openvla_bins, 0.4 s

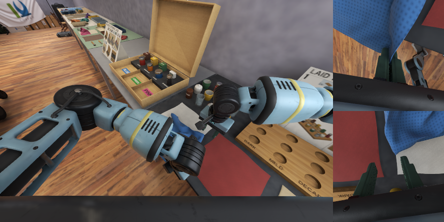R 192 92 500, 7 61 79, -71 -53 47, 43. L 12 214 460, -22 48 85, 60 75 -27, 2. Base. Head 0 49. Camera 1320, 0 -66 -75

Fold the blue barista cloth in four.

133 131 134 123 93 91 99 128 128 128 128 128 128 0 128 128 128 128 128
